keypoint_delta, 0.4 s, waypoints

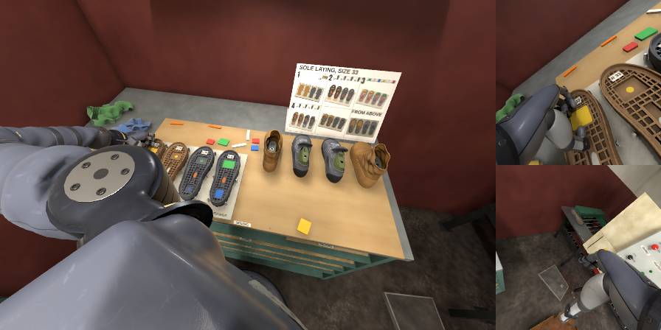R 561 277 -106, 0 100 0, 94 0 34, 96, tips 15 -12 123, 21 106 124, 4 106 125, -13 107 122, -28 104 102. L -414 594 515, 10 99 4, -21 6 -98, 25, tips 16 -19 107, 16 -74 108, 6 -44 71, -10 -41 61, -22 -40 55. Base. Head 45 53. Camera 641, 0 80 60, 100 0 0

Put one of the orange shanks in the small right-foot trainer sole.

R500500500t500500500 L499491500501500503499500495t500499499i500500500m500500504r500500503l501500502 B500500500
